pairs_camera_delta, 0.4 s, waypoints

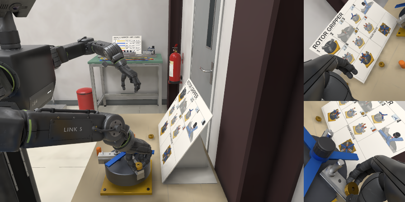R -42 200 648, 0 93 38, 79 -23 56, 16, tips 7 22 103, 22 49 104, 6 53 105, -9 35 48, -18 34 44. L -108 -61 1029, 1 93 37, -91 -14 38, 55, tips 13 -5 104, 20 -73 106, 6 -73 105, -8 -34 56, -18 -33 50. Base. Camera 542, -1 -93 -38

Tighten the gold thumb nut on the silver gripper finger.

R: position x=+2 y=+0 z=-2 rotation rx=-0.1 ry=+15.8 rz=+6.1 grip=-16 thumb thumb_x=+14 thumb_y=+42 thumb_z=-24 index index_x=-6 index_y=-18 index_z=-9 middle middle_x=-2 middle_y=-23 middle_z=-13 ring ring_x=+0 ring_y=+1 ring_z=-1 little little_x=+0 little_y=+0 little_z=+0 | L: position x=+1 y=+0 z=-1 rotation rx=+0.1 ry=+0.0 rz=+0.0 grip=+1 thumb thumb_x=+0 thumb_y=+0 thumb_z=+0 index index_x=+0 index_y=+0 index_z=+0 middle middle_x=-1 middle_y=+0 middle_z=+0 little little_x=+0 little_y=+0 little_z=+0 | base forward=+0 left=+0 turn_left=+0.0
